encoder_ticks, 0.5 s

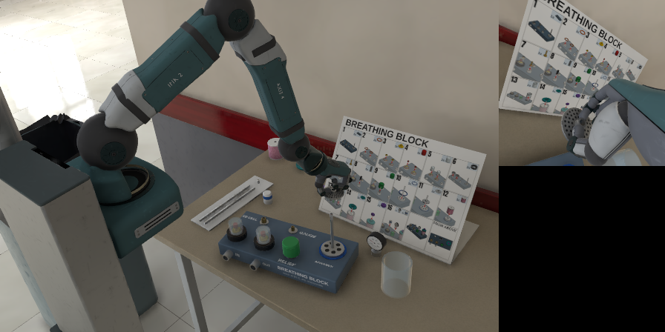R joints 23 51 116 -25 10, 548 -188 176, 6 9 -99, 86 -52 1, 4, tips 18 32 106, 19 58 108, 6 44 65. Torso joints 871. Base. Camera -354 -816 996, 58 61 -54, 66 -74 -12
2314,2631,3365,1766,2160,4,18,32,106,19,58,108,6,44,65,871,0,0,2048

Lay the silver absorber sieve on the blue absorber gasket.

2383,2577,3460,1727,2162,1,18,32,105,19,54,106,6,44,65,871,0,0,2048
